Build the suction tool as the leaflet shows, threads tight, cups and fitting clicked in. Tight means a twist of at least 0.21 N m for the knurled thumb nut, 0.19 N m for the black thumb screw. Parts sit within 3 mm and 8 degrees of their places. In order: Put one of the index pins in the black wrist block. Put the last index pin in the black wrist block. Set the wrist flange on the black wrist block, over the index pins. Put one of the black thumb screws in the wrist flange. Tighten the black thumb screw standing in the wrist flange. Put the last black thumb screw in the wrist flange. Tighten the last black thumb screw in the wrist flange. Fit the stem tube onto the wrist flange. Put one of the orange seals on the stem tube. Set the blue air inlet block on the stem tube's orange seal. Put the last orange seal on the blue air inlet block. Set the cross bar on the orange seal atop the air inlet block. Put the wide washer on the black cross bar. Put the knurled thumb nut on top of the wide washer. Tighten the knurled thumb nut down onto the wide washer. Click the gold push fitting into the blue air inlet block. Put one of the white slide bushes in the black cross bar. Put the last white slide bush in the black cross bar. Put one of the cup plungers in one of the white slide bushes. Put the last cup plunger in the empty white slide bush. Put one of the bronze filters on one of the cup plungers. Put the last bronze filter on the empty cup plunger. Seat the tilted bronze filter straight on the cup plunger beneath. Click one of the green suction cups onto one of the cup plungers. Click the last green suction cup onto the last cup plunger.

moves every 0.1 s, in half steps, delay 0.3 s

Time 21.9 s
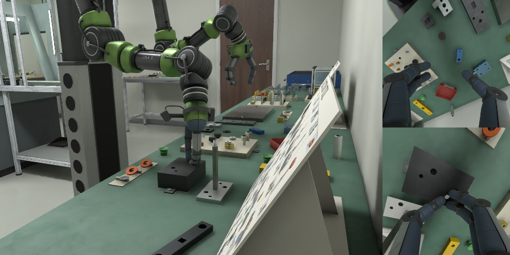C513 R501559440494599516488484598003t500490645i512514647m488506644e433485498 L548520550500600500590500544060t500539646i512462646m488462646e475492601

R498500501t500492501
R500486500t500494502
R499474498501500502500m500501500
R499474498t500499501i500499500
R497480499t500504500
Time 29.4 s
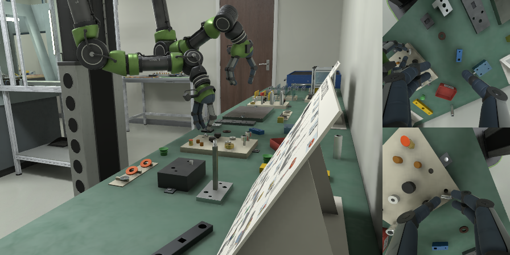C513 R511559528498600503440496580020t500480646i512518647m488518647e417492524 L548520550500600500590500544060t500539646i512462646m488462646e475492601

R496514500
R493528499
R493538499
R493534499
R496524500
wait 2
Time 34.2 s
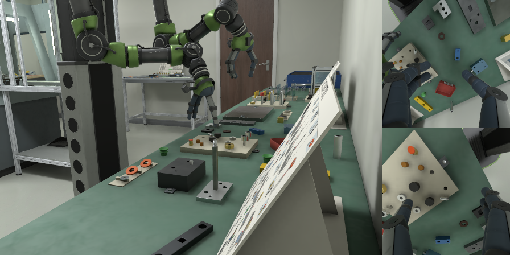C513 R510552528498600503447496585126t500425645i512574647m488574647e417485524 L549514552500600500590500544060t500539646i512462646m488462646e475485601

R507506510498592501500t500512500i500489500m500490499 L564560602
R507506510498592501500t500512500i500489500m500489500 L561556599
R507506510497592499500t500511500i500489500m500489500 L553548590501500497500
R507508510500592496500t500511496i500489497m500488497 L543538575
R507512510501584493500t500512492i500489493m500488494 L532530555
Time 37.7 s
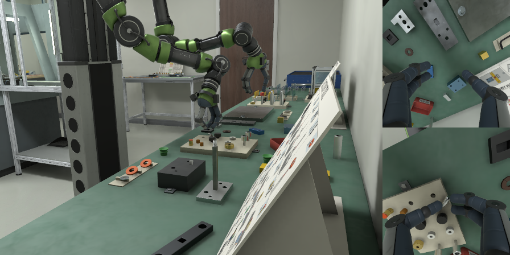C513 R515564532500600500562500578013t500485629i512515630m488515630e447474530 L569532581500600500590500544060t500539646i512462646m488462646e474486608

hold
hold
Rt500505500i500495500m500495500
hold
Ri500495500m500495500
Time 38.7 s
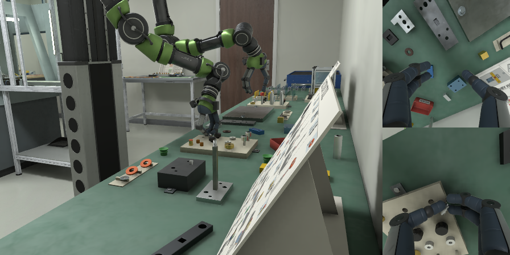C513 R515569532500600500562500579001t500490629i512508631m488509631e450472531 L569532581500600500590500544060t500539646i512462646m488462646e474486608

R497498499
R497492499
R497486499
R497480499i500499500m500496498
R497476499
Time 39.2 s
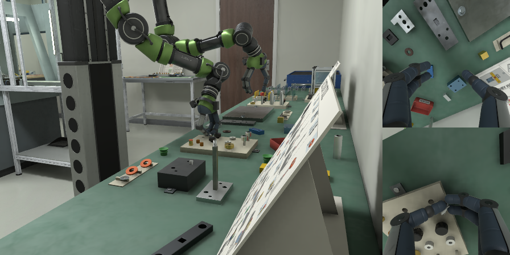C513 R515569532500600500562500579000t500491629i512506630m488509631e450472531 L569532581500600500590500544060t500539646i512462646m488462646e474486608

R496474500
R496476500
hold
R497490499
hold
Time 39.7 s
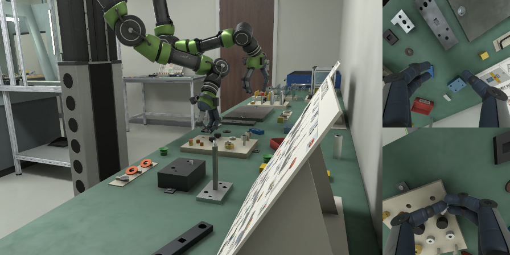C513 R515565532500600500562500579000t500491629i512505630m488509631e448474531 L569532581500600500590500544060t500539646i512462646m488462646e474486608

hold
hold
R490484478509506500500
R484474454521512500500
R473470421540526499500
R465476398555538497500
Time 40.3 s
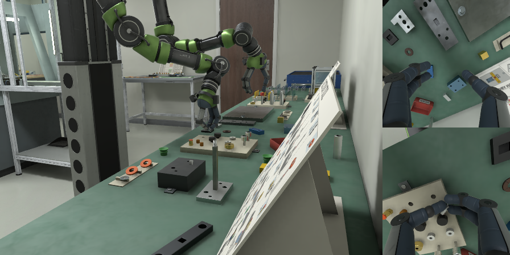C513 R515564532500600500562500579000t500491629i512505630m488509631e447474530 L569532581500600500590500544060t500539646i512462646m488462646e474486608

R464484388566548492500
R464488388570552487500
R465490394569558481500
R466490400566560475500
R467490406562564471500
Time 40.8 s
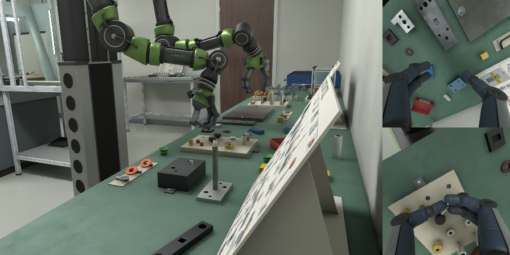C513 R510560519504597526574480564000t500491629i512505630m488509631e438479520 L569532581500600500590500544060t500539646i512462646m488462646e474486608

R469490410555566468500
R470492416552570465500
R472492419548572463500
R470496423544574463500
R471496425538576461500
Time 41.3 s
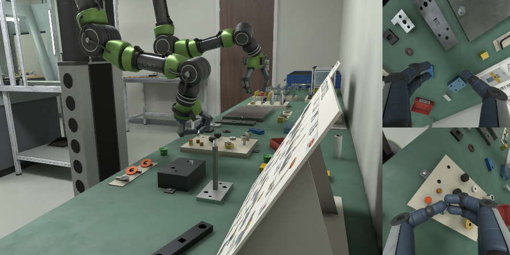C513 R505558500535574558585449514000t500491629i512505630m488509631e426482508 L569532581500600500590500544060t500539646i512462646m488462646e474486608

R472496427535578460500 L498500501
R473496428531580460500
R474494427527580462500
R476494427525582462500
R475494425521584463500t500502500m500495497
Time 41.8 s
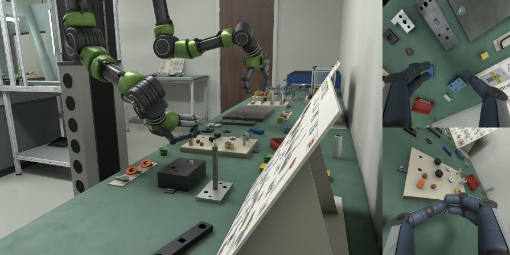C513 R501556484578542546561434457000t500491628i512505630m488509631e414485508 L569532581500600500590500544060t500539646i512462646m488462646e474486608

R473494421519586464500
R472494415519586467500
R472496411516582471500
R475506420511566478500
R482514437508546485500
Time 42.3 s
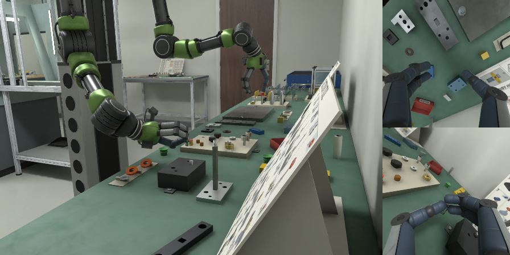C513 R497554468599514501510434425000t500492629i512505630m488509631e406486515 L569532581500600500590500544060t500539646i512462646m488462646e474486608

R488514461
R494510481503512496500
hold
hold
hold
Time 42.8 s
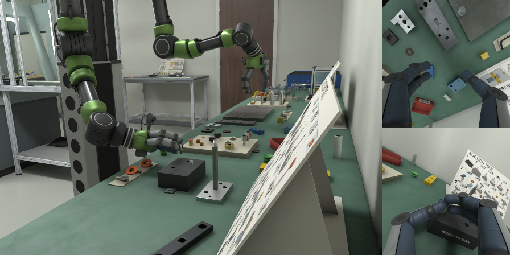C513 R492555452592501461469442425000t500492629i512505630m488509631e404486517 L569532581500600500590500544060t500539646i512462646m488462646e474486608

hold
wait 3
R501498502
hold
hold
hold
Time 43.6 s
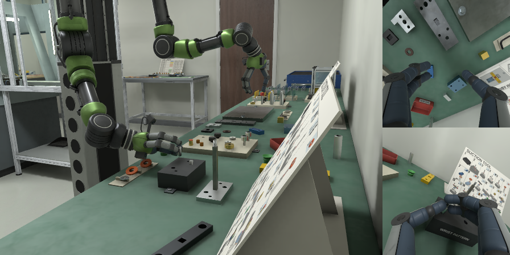C513 R492556451591501459467443425000t500492629i512505630m488509631e405486516 L569533581500600500590500544060t500539646i512462646m488462646e474486608

R499500503
R501504502499502503500
R501506502
R498508501
R498508501
hold
R498504501
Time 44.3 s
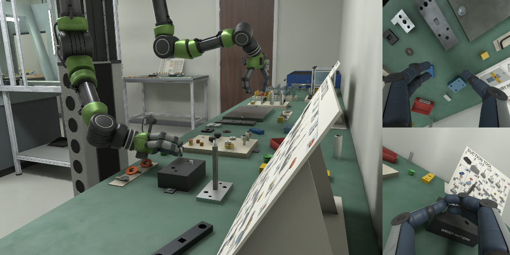C513 R493556452591502459467442425000t500492629i512505630m488509631e405486517 L569533581500600500590500544060t500539646i512462646m488462646e474486608

Rt500501500m500496498
Rm500499499
Rt500499500i500501500m500501500
Rt500498500i500503500m500502500
R498498501t500496500i500504500m500503500
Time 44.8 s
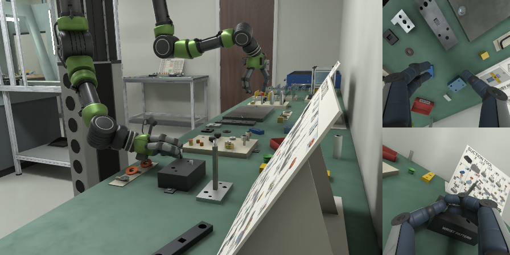C513 R493558451591502458467442425000t500491629i512505630m488509631e405486516 L569533581500600500590500544060t500539646i512462646m488462646e474486608

Rt500495500i500505500m500505500
Rt500492500i500510501m500507500
Rt500493500m500506499
hold
Ri500503500m500501499
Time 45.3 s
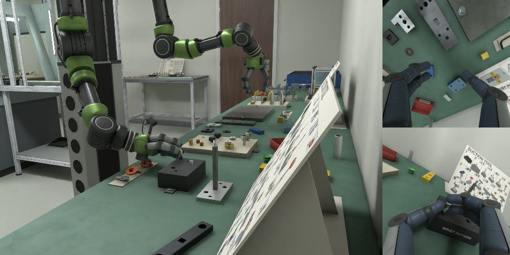C513 R493558451591502458467442425007t500487629i512510630m488514632e405486516 L569533581500600500590500544060t500539646i512462646m488462646e474486608

R496498502
R493496504i500501500
R487492505
R480490509
R473488513
R466486514
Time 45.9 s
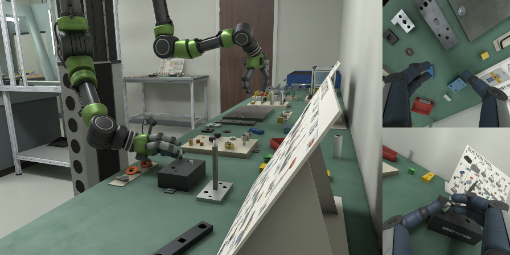C513 R493557452591502458467442425020t500481629i512518630m488518630e405486516 L569533581500600500590500544060t500539646i512462646m488462646e474486608

R465484515
R472486511500500500500
hold
hold
hold
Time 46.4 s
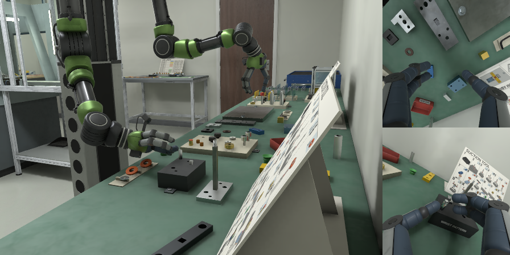C513 R488555453591503458468442425020t500481629i512518631m488518630e402486521 L569532581500600500590500544060t500539646i512462646m488462646e474486608

hold
hold
Rt500493506i500507506m500506506
Rt500476516i500524516m500523516
Rt500456517i500543517m500543517
Rt500456510i500547509m500548509
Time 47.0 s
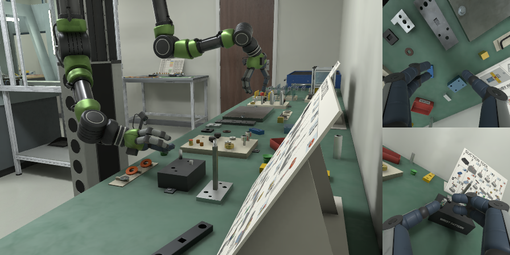C513 R486554454591503458468442425020t500481629i512518631m488518630e401486523 L569533581500600500590500544060t500539646i512462646m488462646e474486608

hold
Rt500483498i500517498m500517498
hold
Rt500496499i500502499
R498498501 L498498501
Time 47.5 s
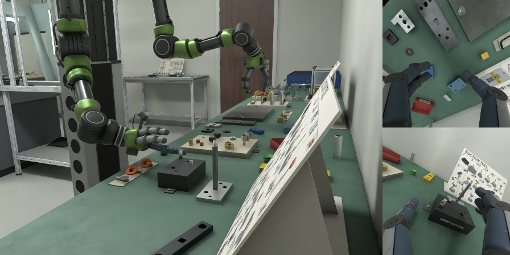C513 R486554454591503458468442425111t500436648i512564649m488564649e401486523 L569532581500600500590500544060t500539646i512462646m488462646e474486608

R498496501e497506504 L498496501e502506499
Re495516512 Le502516499
Re492526518 Le504528498
R498498501e489534522 L498498501e505534497
Re491534521 L498500501e505534497
R498500501 Le505528497
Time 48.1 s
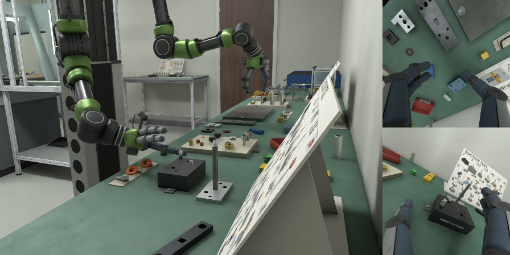C513 R486554454591503458468442425126t500425646i512574646m488574647e401487524 L569532581500600500590500544060t500539646i512462646m488462646e474486608

hold
hold
hold
hold
R502492499524494510500
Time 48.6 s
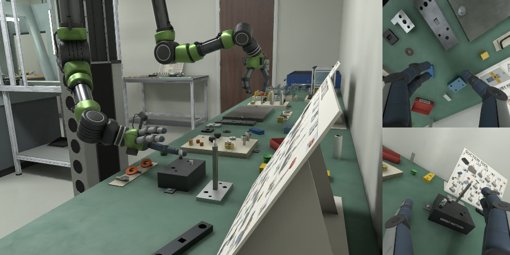C513 R486554454591503458468442425126t500425646i512574646m488574647e399493528 L569532581500600500590500544060t500539646i512462646m488462646e475492608

R504488498548490522500t500504500i500495500m500495500
R504482495566488534500t500512500i500488500m500488500
R503484494570488546500i500488500
R502484492568492554500t500510499i500489500m500490499
R503486494565496560500t500510499i500489500m500490499
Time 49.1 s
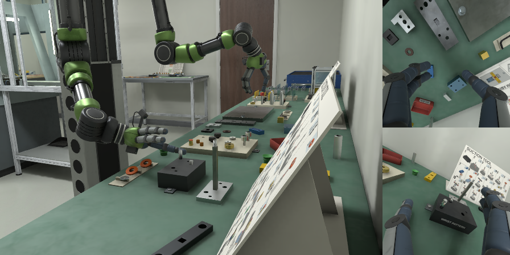C513 R486554454591507460470446422126t500425646i512574646m488574647e399493528 L569532581500600500590500544060t500539646i512462646m488462646e475492608

R504486495559502566500t500511500i500488500m500490500
R505486497553508572500t500512500i500489500m500489500
R507486496545512575500t500512500i500489500m500488500
R507486496539518577500t500512500i500488500m500489500
R509486495534522579500t500512500i500488500m500488500
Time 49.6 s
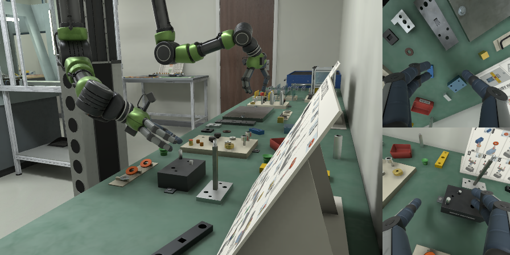C513 R487552453581555480488483402093t500444645i512554647m488555647e402493521 L569532581500600500590500544060t500539646i512462646m488462646e475492608

R510486497528528581500t500512500i500488500m500488500
R512488496521532580500t500512500i500488500m500488500
R512490496514534576500t500512500i500488500m500488500
R512496496509530563500t500512500i500488500m500488500
R513500495506522545500t500511500i500489500m500488500
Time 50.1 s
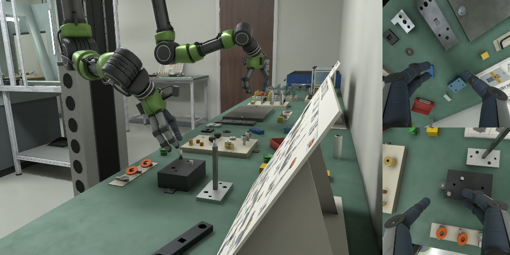C513 R488551453540591493479502402058t500462646i512537647m488538647e411492509 L569532581500600500590500544060t500539646i512462646m488462646e475492608

Rt500504499i500497499m500497499
R504502498501506511500t500503500i500497500m500497500
Rt500502499i500498499m500498499
Rt500506499i500495499m500495499
Rt500501500i500499500m500499500
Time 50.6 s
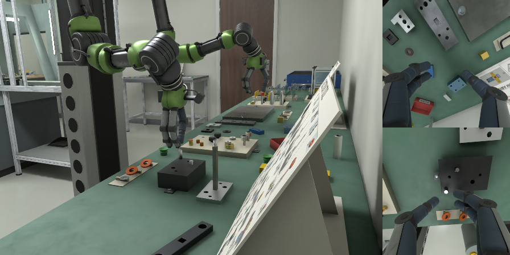C513 R490550452501600497462497408026t500478646i512521647m488522647e423488500 L569533581500600500590500544060t500539646i512462646m488462646e475492608

Rt500503500i500498500m500498500
Rt500498501i500501501m500500501
hold
R499500503
R501510502
R501520502
R500526500
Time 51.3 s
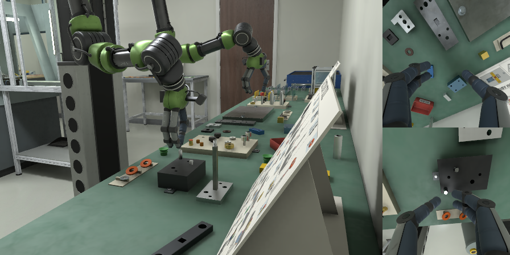C513 R490551451499600497461497408022t500480645i512519647m488520647e423488499 L569532581500600500590500544060t500539646i512462646m488462646e475492608

R500526500498500501500
R498518501
hold
hold
hold
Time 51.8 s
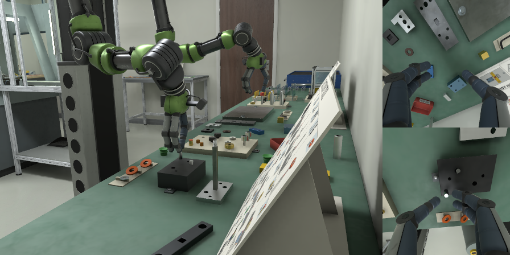C513 R490554451499600497461497408022t500480646i512519647m488520647e424488499 L569532581500600500590500544060t500539646i512462646m488462646e475492608

Rt500504500i500495500m500495500
Rt500505500
Rt500505500i500494500m500494500
Rt500505500i500494500m500494500
Rt500505500i500494500m500494500
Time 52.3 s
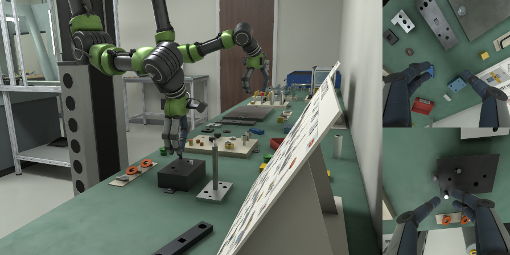C513 R490556452498600496461496408019t500481646i512517647m488518647e424488499 L569532581500600500590500544060t500539646i512462646m488462646e475492608

Rt500505500i500494500m500494500
Rt500505500i500494500m500494500
Rt500501500i500499500m500494500
Rt500503498i500496498m500498499
Rt500506497i500493497m500497498
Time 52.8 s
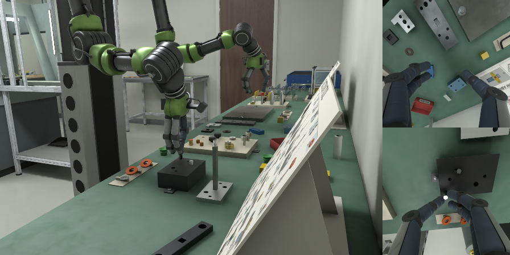C513 R490556452498600496461496408004t500488646i512510647m488509647e424488499 L569532581500600500590500544060t500539646i512462646m488462646e475492608

Rt500509496i500491496m500496497
R498494501
R498488501i500490496
R498480501
R498474501
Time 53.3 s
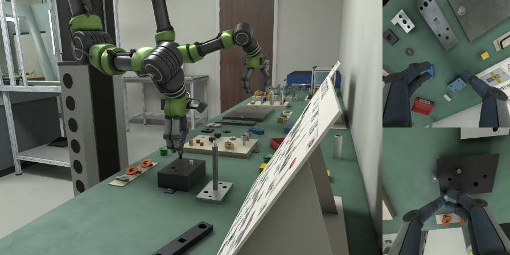C513 R490556452498600496461496408000t500491645i512510647m488503645e424488499 L569532581500600500590500544060t500539646i512462646m488462646e475492608

R498470501
R498472501
R498478501
hold
R498494501
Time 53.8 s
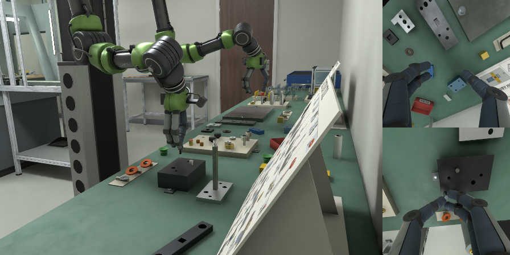C513 R490552452498600496461496408000t500491645i512510647m488502644e424488499 L569532581500600500590500544060t500539646i512462646m488462646e475492608

hold
hold
R493496479499510498500
R488496457497520499500
R483500432493534499500
R480506422490542499500
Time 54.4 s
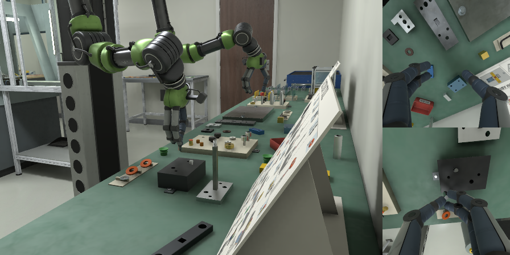C513 R490550451498600496461496408000t500491645i512510647m488502644e424488499 L569532581500600500590500544060t500539646i512462646m488462646e475492608

R480518429492538498500
R484524445495526498500
R489520467
R494512485497506499500t500506498i500489495
R497504495
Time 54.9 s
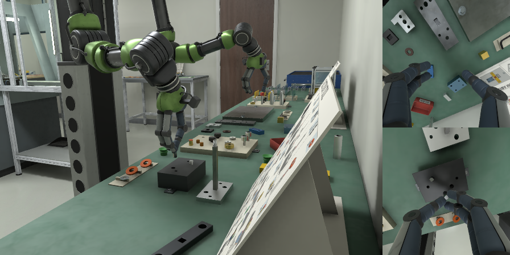C513 R487551439498600493441493419000t500491645i512510647m488502644e423487496 L569532581500600500590500544060t500539646i512462646m488462646e475492608

hold
hold
hold
R498502501
R498506501501500502500
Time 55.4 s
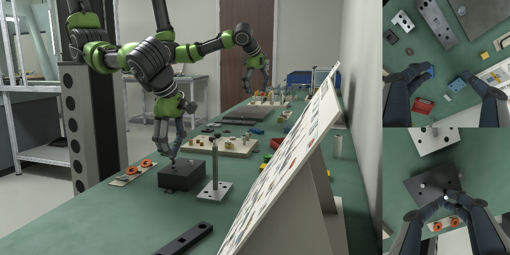C513 R486554435498600492438492422000t500491645i512510647m488502644e423487494 L569532581500600500590500544060t500539646i512462646m488462646e475492608

R498510501
R498510501
R498512501
R498510501
R498508501
R498508501
